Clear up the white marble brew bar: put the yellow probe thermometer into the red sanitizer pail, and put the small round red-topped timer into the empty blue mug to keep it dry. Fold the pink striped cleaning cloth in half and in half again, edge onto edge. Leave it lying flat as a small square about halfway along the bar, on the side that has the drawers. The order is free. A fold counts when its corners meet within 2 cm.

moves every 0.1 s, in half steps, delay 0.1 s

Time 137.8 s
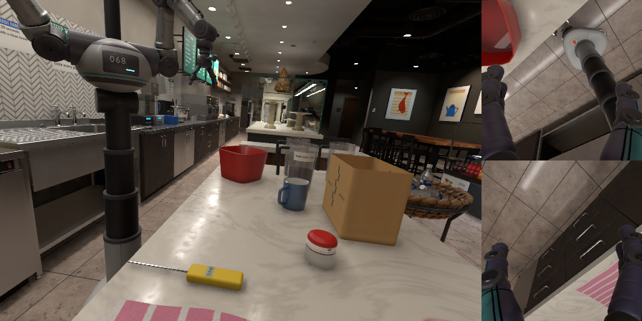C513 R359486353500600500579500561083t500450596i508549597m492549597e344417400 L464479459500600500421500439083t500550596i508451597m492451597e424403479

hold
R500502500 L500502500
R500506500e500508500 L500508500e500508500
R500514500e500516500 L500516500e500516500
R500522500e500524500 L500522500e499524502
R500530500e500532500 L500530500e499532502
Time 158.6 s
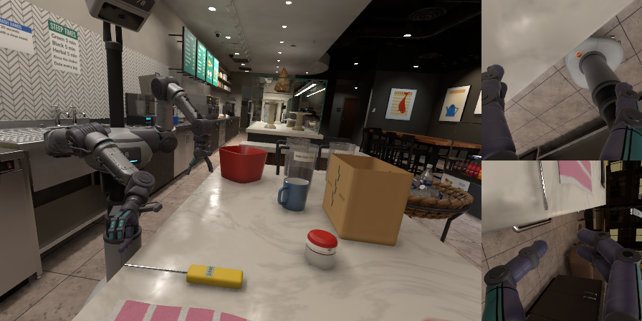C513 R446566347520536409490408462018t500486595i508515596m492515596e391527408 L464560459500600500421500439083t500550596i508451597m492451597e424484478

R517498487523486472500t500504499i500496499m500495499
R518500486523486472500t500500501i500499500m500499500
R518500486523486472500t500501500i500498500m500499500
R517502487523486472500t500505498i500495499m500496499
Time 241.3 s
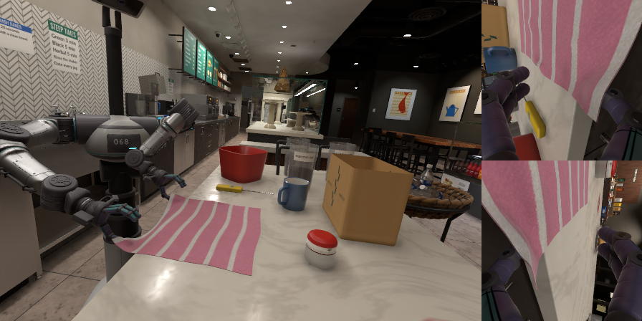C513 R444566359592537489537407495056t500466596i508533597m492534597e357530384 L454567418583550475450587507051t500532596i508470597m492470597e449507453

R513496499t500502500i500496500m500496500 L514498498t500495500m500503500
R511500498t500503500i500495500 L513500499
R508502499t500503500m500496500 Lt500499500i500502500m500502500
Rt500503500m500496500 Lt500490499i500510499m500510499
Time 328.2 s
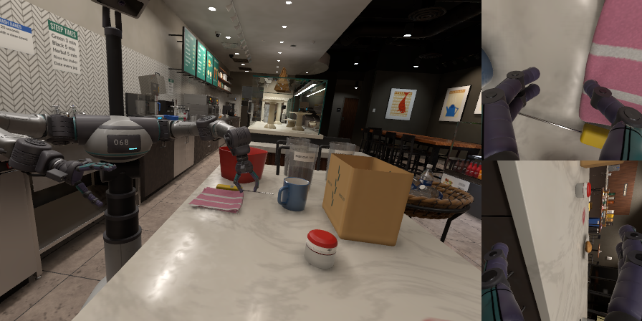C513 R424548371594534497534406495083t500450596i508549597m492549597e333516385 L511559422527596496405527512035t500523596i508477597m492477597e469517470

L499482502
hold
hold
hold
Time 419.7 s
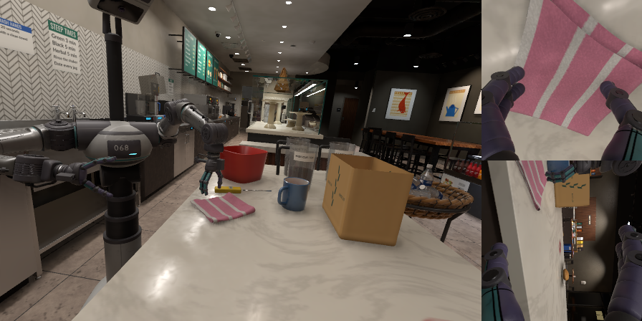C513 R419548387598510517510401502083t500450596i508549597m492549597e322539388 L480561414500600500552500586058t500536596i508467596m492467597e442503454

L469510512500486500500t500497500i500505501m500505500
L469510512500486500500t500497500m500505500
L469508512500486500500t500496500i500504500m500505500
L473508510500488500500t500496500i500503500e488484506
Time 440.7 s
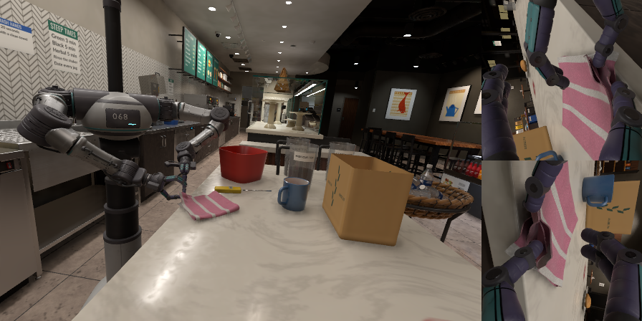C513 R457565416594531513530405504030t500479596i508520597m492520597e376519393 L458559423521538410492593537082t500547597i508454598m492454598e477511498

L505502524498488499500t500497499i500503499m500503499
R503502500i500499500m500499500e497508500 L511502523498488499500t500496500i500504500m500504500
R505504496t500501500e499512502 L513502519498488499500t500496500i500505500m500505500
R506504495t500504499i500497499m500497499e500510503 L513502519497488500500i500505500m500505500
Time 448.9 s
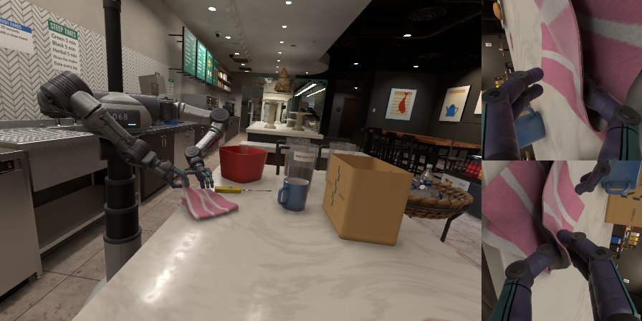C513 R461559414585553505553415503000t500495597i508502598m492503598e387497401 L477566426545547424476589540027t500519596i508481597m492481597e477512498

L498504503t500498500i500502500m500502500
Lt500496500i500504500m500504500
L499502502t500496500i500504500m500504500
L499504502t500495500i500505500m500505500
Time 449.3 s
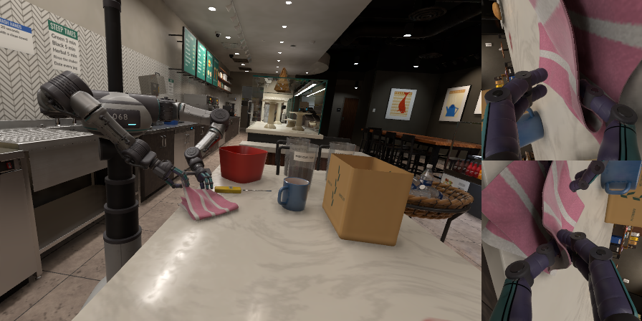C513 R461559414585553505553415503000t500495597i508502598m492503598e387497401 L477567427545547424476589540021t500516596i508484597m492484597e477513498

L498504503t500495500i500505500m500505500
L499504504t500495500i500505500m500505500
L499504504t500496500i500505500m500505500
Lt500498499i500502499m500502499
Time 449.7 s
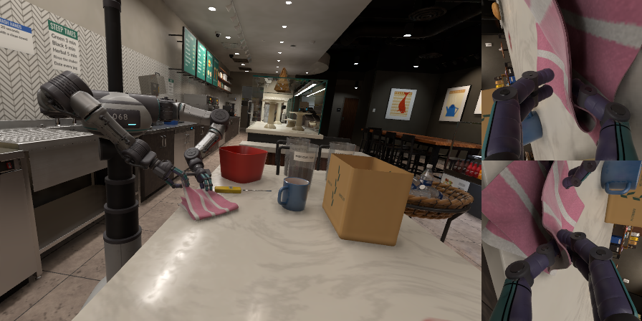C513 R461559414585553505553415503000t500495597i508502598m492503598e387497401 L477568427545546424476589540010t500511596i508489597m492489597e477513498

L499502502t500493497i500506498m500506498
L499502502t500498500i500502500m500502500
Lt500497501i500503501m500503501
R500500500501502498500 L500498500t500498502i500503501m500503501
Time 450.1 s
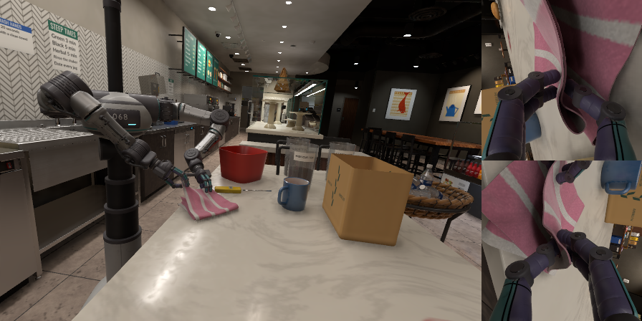C513 R461559414585553505553415503000t500495597i508502598m492503598e387497401 L477569428545547424476588540001t500506595i508494596m492494596e477514499

R501496496508504496500 L502490497502500501500t500497500i500504500m500504500
R503492492515508493500 L506480495503500502500t500495500i500506500m500505500
R504490491521512491500 L510472490504500505500t500494500m500506500
R505488489527514490500 L511464488504500508500i500507499m500506499
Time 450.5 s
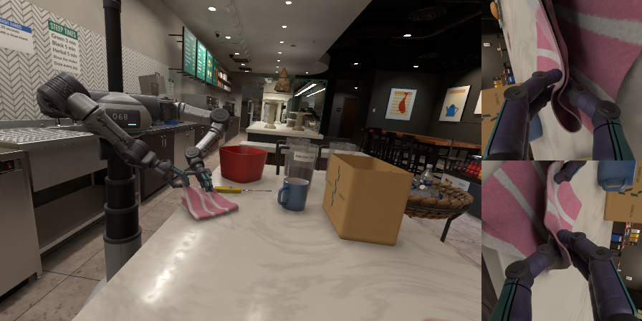C513 R462558413587550505550414494000t500495597i508502598m492503598e384499398 L478566427545548425475588541000t500505597i508495598m492495598e478511499

R505486486530514490500 L514460488504498508500t500495498i500505498m500505498
R506484485530514490500 L514460488505498506500t500487493i500512495m500511495
R509482484528516488500 L516460485505498506500t500481489i500516492m500516492
R510480483527516490500 L517458483507500508500t500479487i500518490m500518491
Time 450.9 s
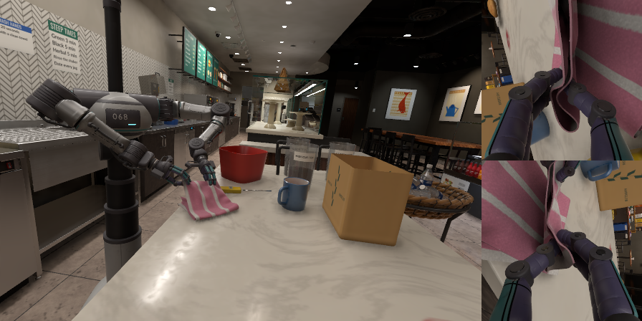C513 R463555410590544506543414473000t500495597i508502598m492503598e381504395 L480559425543553427470585543000t500505598i508496599m492496598e478506500

R510478483526512494500 L517460480509500509500
R511476481524508498500 L518460479509500509500
R516470475519504504500 L520460475510500510500e493460482
R520462470516502509500 L522460474515500511500e490458476
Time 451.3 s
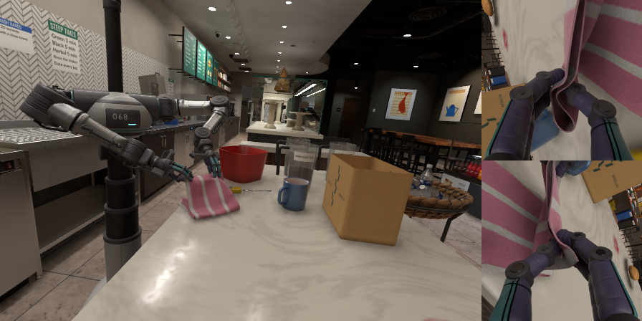C513 R466550406592539505537420452000t500495597i508501598m492503598e379505394 L485549420539560430464580549000t500504598i508497598m492497598e477495497

R519456474515500511500 L519456474516500512500e484444468
R515454479515500511500 L515454479515498511500e480442470
R505452489 L507450490508498506500
R500448500503500502500 L499448502
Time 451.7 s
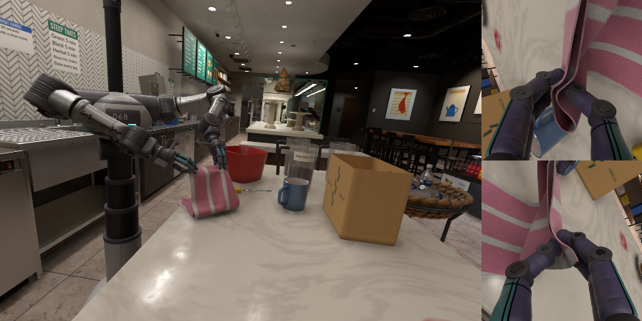C513 R469542401589545509542428444000t500495597i508501598m492503598e381499396 L488542415535569436459572556000t500504598i508497598m492497598e474487492

R493446510 L493446510502500501500
R488444516 L488444516
R485444517 L486444519
R487444518 L487446518
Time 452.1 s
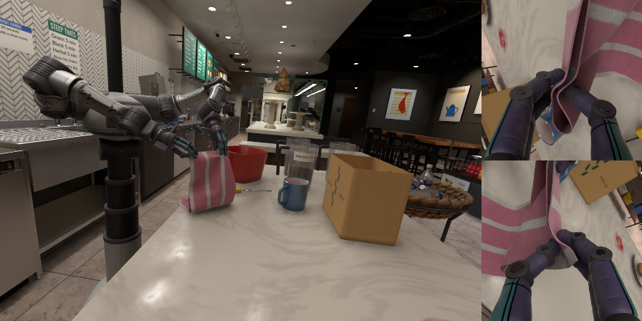C513 R468529403589546510543429443000t500495597i508501598m492503598e379485398 L487529417534570438458571557000t500504598i508497598m492497598e471478497

R488452516 L488454516
R491464513 L491464513
R494480508 L495480506
L499492502
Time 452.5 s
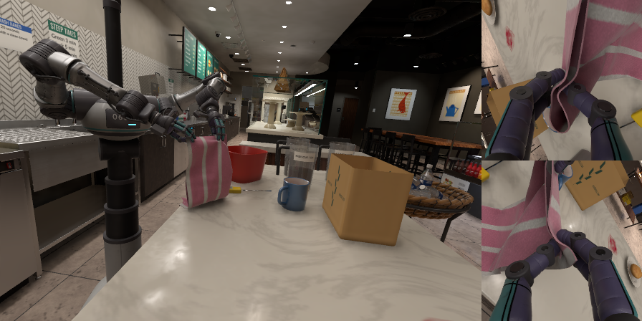C513 R466520406589545510542429443000t500495597i508501598m492503598e377478400 L485520420534570438458571557000t500504598i508497598m492497598e469474500

hold
hold
hold
hold
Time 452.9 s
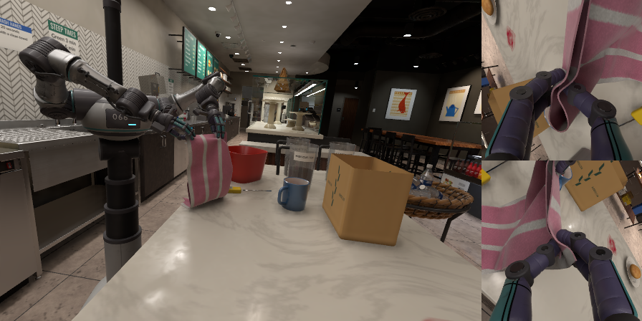C513 R466520406589546510542429443000t500495597i508501598m492503598e377478400 L485519420534570438458571557000t500504598i508497598m492497598e469474500

hold
hold
hold
hold
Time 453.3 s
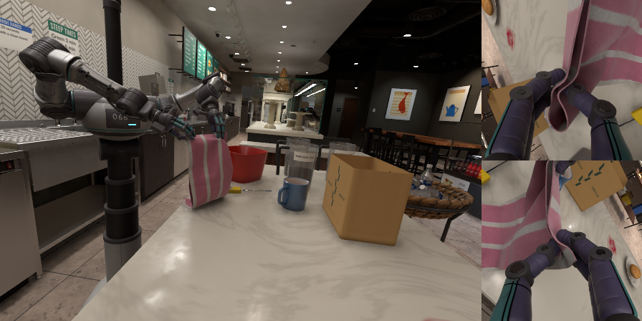C513 R466520406589545510542429443000t500495597i508501598m492503598e377478400 L485520420534570438458571557000t500504598i508497598m492497598e469474500

R499488502 L499490502
R498478503502500501500 L498478503502500501500
R495468504503500502500 L496466505503500502500
R494462505503500502500 L495462506503500502500
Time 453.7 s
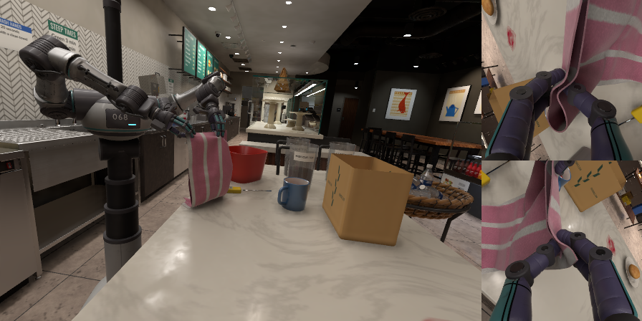C513 R465517406588546510543430443000t500495597i508501598m492503598e376475402 L484517421533571438457570557000t500504598i508497598m492497598e468473501

R495460506503500502500 L495460506503500502500
R495460506503500502500 L495460506503500502500
R496464505503500502500 L496464505503500502500
R496472502 L496474505
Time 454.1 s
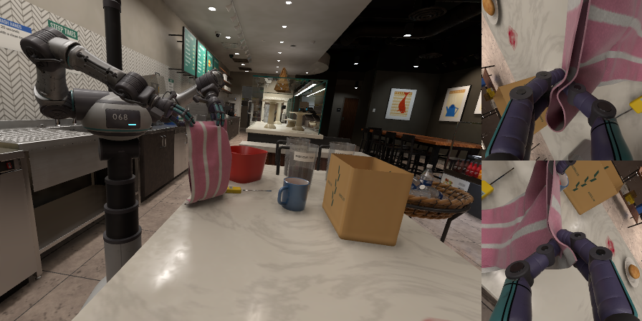C513 R464509408587547511544432441000t500495597i508501598m492503598e374470405 L483508422532573440456568559000t500504598i508497598m492497598e466471503

R499484502502500501500 L496484502
hold
hold
hold
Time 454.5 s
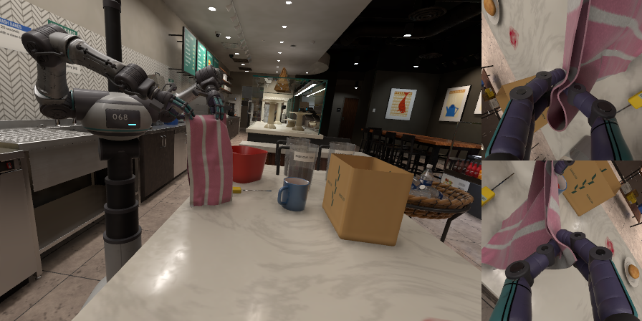C513 R464506408587548512545433440000t500495597i508501598m492503598e374468406 L483506422532574440456567559000t500504598i508497598m492497598e466470503

R497500500
hold
hold
hold
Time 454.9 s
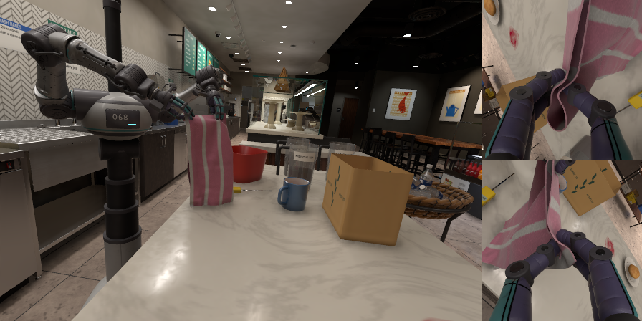C513 R464506408587548512545433441000t500495597i508501598m492503598e374468406 L483506422532574440456567559000t500504598i508497598m492497598e466470503

R500498500
R498488503494500495500 L499490504494500495500
R494476508487500491500 L496480509487500491500
R489468515481502486500 L492476514482500487500
R487468521479504485500 L491476516481502486500e504512535
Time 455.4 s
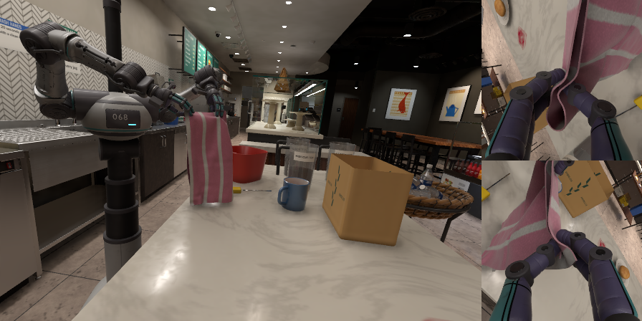C513 R463502409590543507540426446000t500495597i508501598m492503598e372466408 L482502424536567435460574554000t500504598i508497598m492497598e466470507

R486476529485510489500 L489482522484508488500e512526538
R484488538492516494500 L488490526491512491500e514536538
R484496543492518497500 L489494529495514494500e516542536
R483498544494520498500 L489498529495514494500e514544535
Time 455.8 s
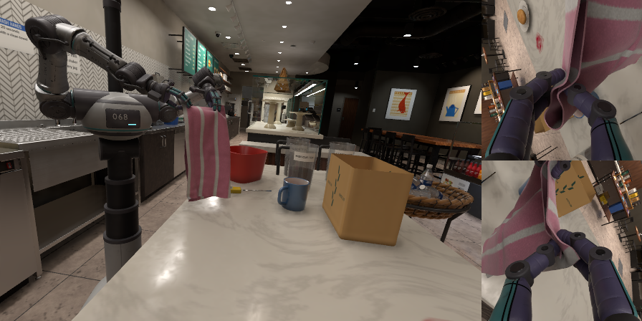C513 R460499417592538495530419450000t500495597i508501598m492503598e370458417 L480500429535558427470581550000t500504598i508497598m492497598e468477515

R483500544494520498500e504472570 L490500527496514492500e511546533
R483500544494520498500 L490502527498512493500e510548530
R484500543494520498500 L490500527496512495500e508548530
R484500543494520495500e502486571 L489498529495514494500e503546530
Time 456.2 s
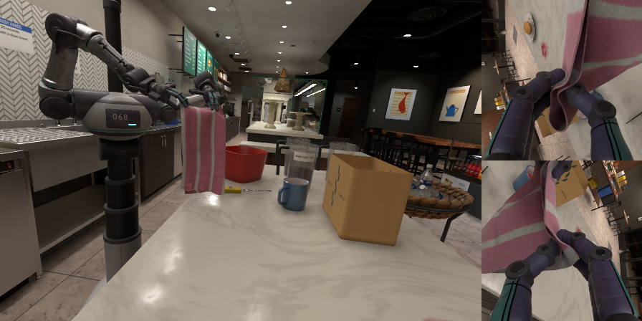C513 R456499425591536479521417449000t500495597i508501598m492503598e371452433 L477500434531555422478584550000t500504598i508497598m492497598e470487522

R483500544494520495500e500492564 L489500529495514494500
R484500543494518498500e498496560 L490500527496514495500
R487500538496516499500e498500540 L491500523496512495500
R489500529497512498500e501500516 L493500517496508495500
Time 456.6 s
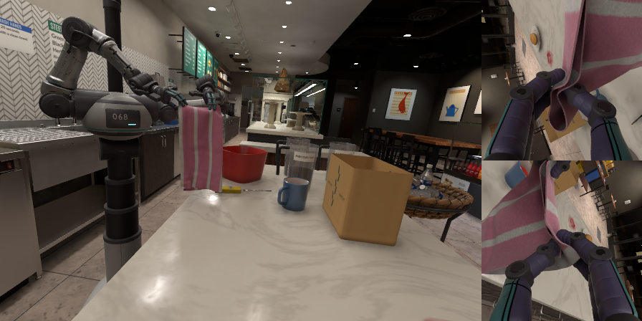C513 R453499434588533466513414451000t500495597i508501598m492502598e370451445 L475500440525551418487586549000t500504598i508497598m492497598e470496528

R492500514498508499500e500500503 L496500509
L498498503500502500500
R499500502
hold
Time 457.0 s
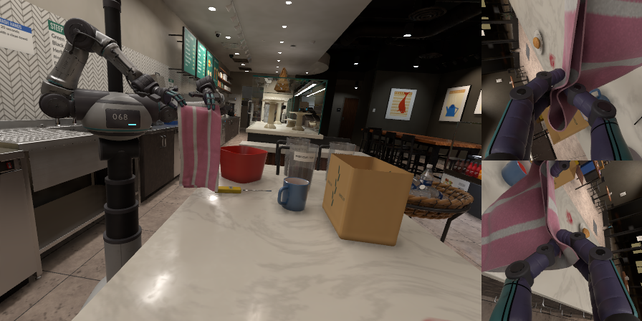C513 R452499436587532462511414451000t500495597i508501598m492502598e370451446 L475500441524550417489587549000t500504598i508497598m492497598e469497529

L500500500
hold
hold
hold
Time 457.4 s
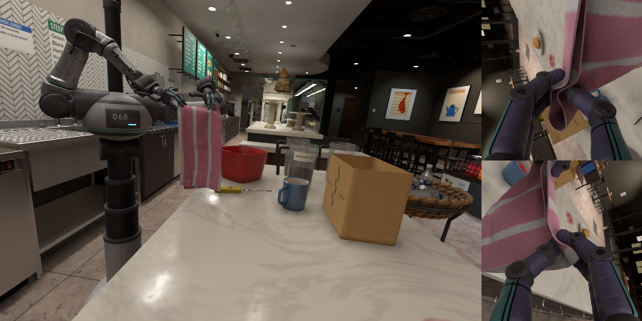C513 R452499436587532463511414451000t500495597i508501598m492502598e370451446 L475500441524550417489587549000t500504598i508497598m492497598e469498529

hold
hold
hold
hold
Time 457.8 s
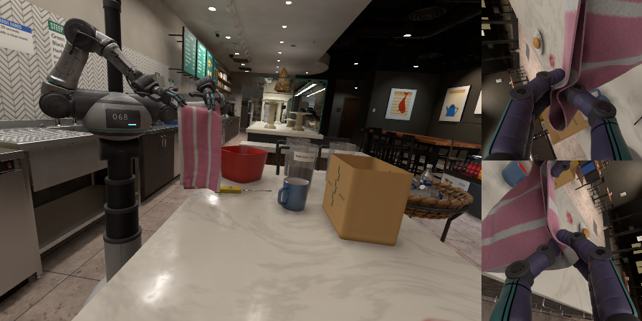C513 R452499436587532463511414451000t500495597i508501598m492502598e370451446 L475500441524550417489587549000t500504598i508497598m492497598e469498529

hold
hold
hold
hold
hold
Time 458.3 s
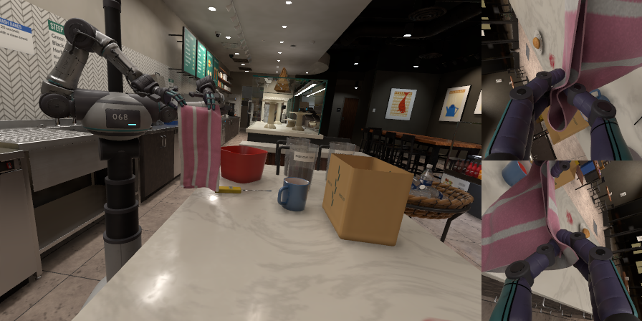C513 R452499436587532463511414451000t500495597i508501598m492502598e370451446 L475500441524550417489587549000t500504598i508497598m492497598e469498529

hold
hold
hold
hold
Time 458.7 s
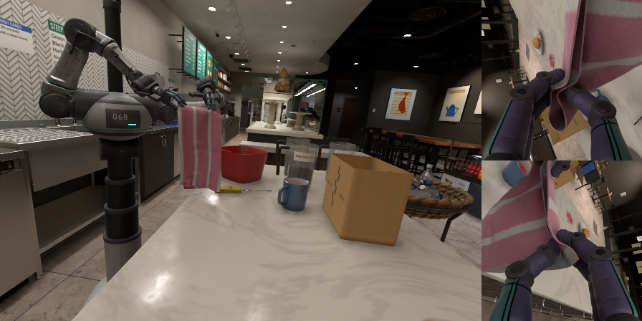C513 R452499436587532463511414451000t500495597i508501598m492502598e370451446 L475500441524550417489587549000t500504598i508497598m492497598e469498529

hold
hold
hold
hold
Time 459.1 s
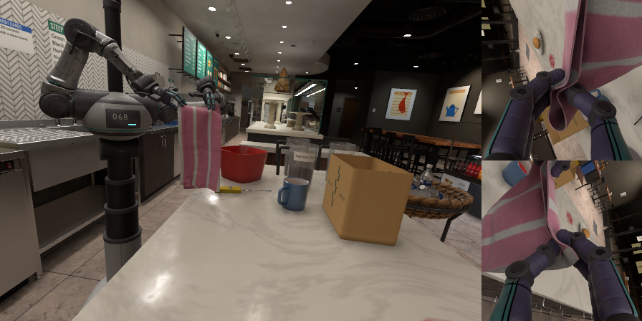C513 R452499436587532463511414451000t500495597i508501598m492502598e370451446 L475500441524550417489587549000t500504598i508497598m492497598e469498529

hold
hold
hold
R498500499
R498508493502500501500 L498506493503500500500
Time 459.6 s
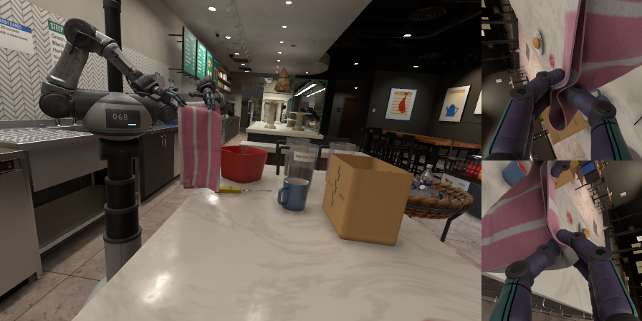C513 R452499436587532463511414451000t500495597i508501598m492502598e370451446 L475500441524550417489587549000t500504598i508497598m492497598e469498529

R495514486504500501500e506502468 L495514486504500501500
R493520480507500500500e508506449 L495522479507500500500
R493526475509500501500e508510439 L493526475509500501500
R495526469508500503500e509514437 L495526469509500501500
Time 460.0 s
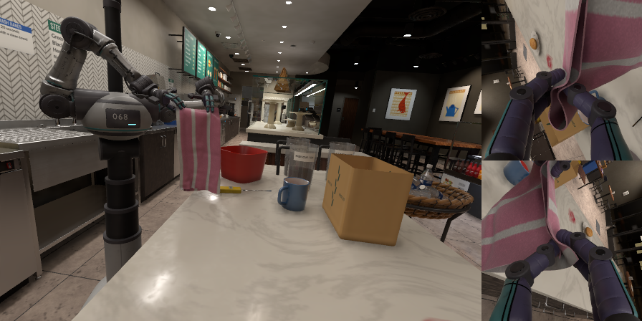C513 R451502433587533464511415448000t500495597i508501598m492502598e372452440 L474503439524552418489585551000t500504598i508497598m492497598e470495527

R498522466506500502500e508516439 L499524467506500502500
R502520464504500501500e508518449 L503520465504500501500
R506520462 L506518462
R508518459503500500500 L508518459503500500500
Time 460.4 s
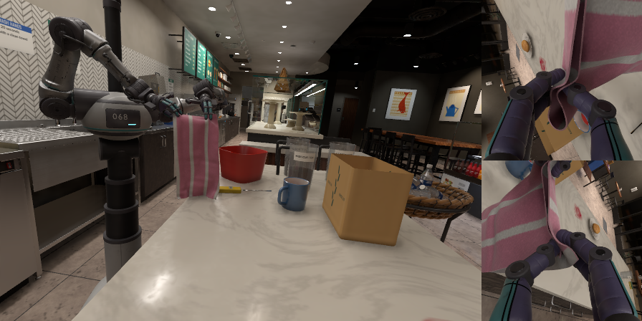C513 R451507426586537465512418444000t500495597i508501598m492502598e374455427 L474508432523557421488582555000t500504598i508497598m492497598e471489521

R508520459 L508520459
R508524459 L508524459
R507528460 L508528461e508500461
R507532460496500499500 L508532461496500499500
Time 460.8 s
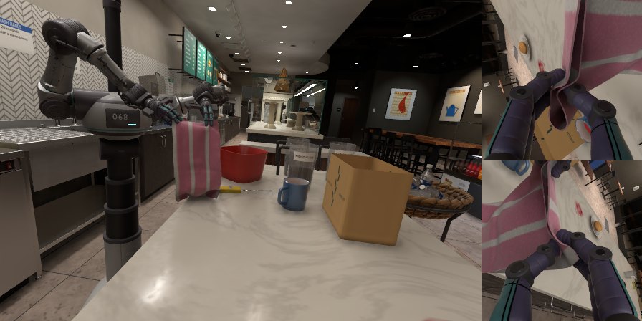C513 R453512417587537466512419443000t500495597i508501598m492502598e376461418 L476513422523558422488581557000t500504598i508497598m492497598e473485509

R507536460493500500500 L508536461493500500500
R507540460494500498500 L508538461494500498500
R507540460494500498500 L510540460494500498500
R507540460496500499500 L508540459494500498500
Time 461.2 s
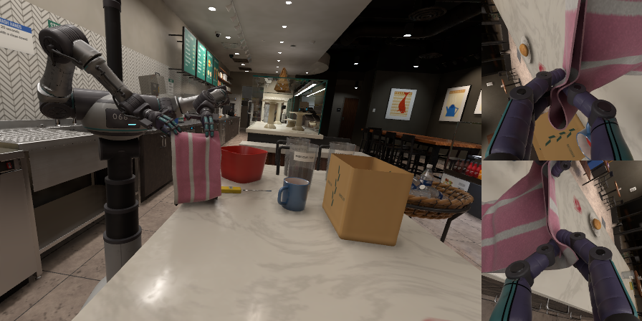C513 R455519409587535465512417446000t500495597i508501598m492502598e379466413 L478520415524555420488583554000t500504598i508497598m492497598e474486503

R507540460496500499500 L507540460494500498500
R507540460494500498500 L507540460494500498500
R508540459493500500500 L508540461493500500500
R508540459493500500500 L510540460493500500500
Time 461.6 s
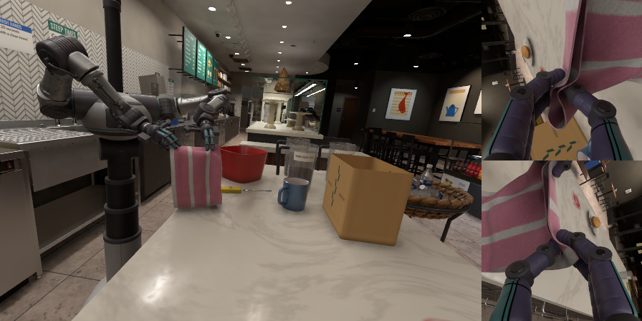C513 R457529400587532463511414450000t500495597i508501598m492502598e382476406 L480530405524551417489586550000t500504598i508497598m492497598e476493492

R508540461494500498500 L508538461494500498500
R506534468 L506532468
R503524475496500499500 L503524475497500500500
R501514486 L502514487497500500500
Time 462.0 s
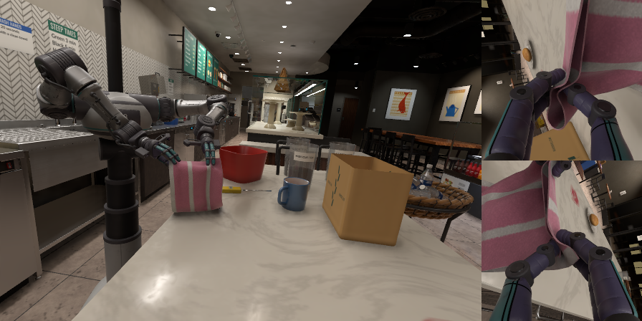C513 R459537392587530462510412453000t500495597i508501598m492502598e383484402 L482537397525548416490588547000t500504598i508497598m492497598e476499485

hold
hold
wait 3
R499498502
hold
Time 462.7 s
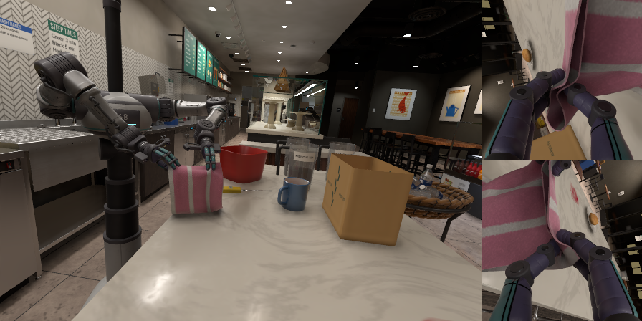C513 R459538391587530462510412454000t500495597i508501598m492502598e383485402 L482539396525547415490588546000t500504598i508497598m492497598e476500485

R499498502
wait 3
R501508491 L501508491
R503516482 L503516482
R507526473 L506524475
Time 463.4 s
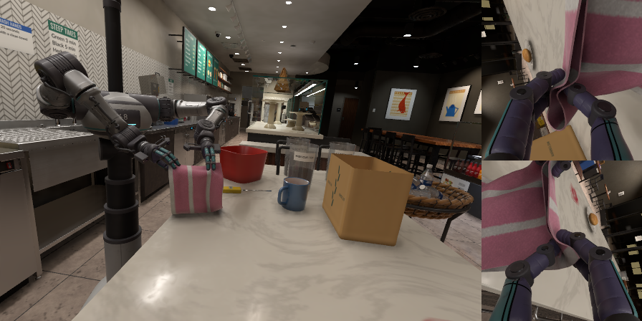C513 R459539390587530462510412454000t500495597i508501598m492502598e383487401 L482540395525547415490588546000t500504598i508497598m492497598e475501483

R508532469 L510530470
R509534467 L511534468
R509534467 L509532467
R509532467 L509532467
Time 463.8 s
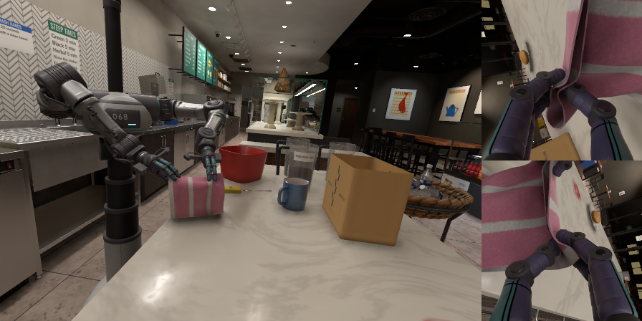C513 R461546383587530462510412454000t500495597i508501598m492502598e384495399 L484546389525547415490588546000t500504598i508497598m492497598e473506475

R509532467 L509532467
R509534467 L509532467
R509534467 L509534467
R509532467 L509534467
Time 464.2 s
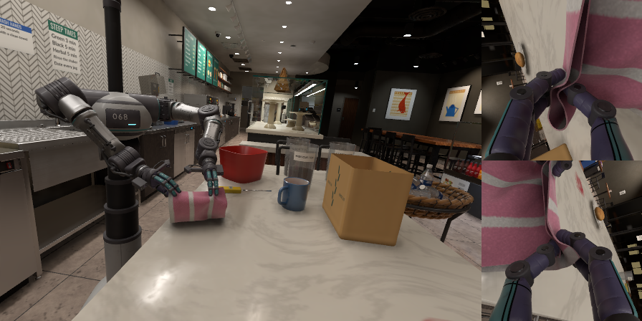C513 R463552377587530462510412454000t500495597i508501598m492502598e385502398 L486552382525547415490588546000t500504598i508497598m492497598e469510469

R508532469 L511532468
R507528473 L509528474
R505522479 L505520479
R503512490 L504508488
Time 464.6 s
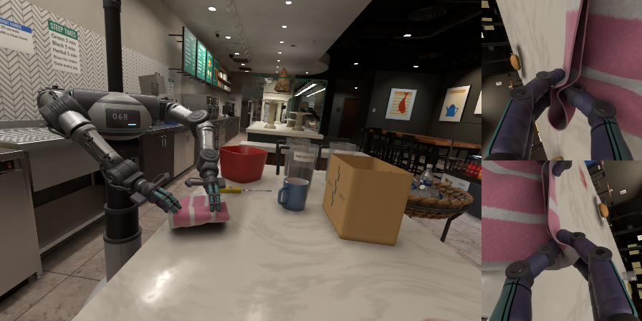C513 R466559369587530462510412454000t500495597i508501598m492502598e386514400 L489560375525547415490588546000t500504598i508497598m492497598e460517458

hold
L500498500
hold
Rm500484491 Lm500516491
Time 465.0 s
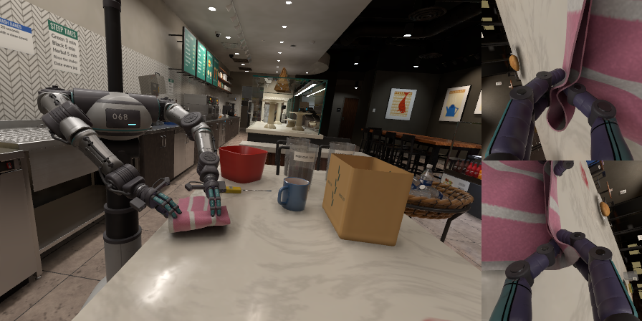C513 R466561369587530462510412454000t500495597i508501598m492502598e386515400 L489561374525547415490588546000t500504598i508497598m492497598e459517457

R500498500t500515491i500490493m500488493 L500498500t500485491i500512493m500512493
R500496500t500508496i500495497m500494497 L500496500t500492495i500507496m500507496
R500494497t500499499i500504499m500502499 L501496498t500501498i500498498m500499498
R500494497t500501499i500501499m500500498 L501496498t500498499i500501499m500501499
R500494497t500498499i500504499m500503498 L500494497t500501499i500498499m500498499
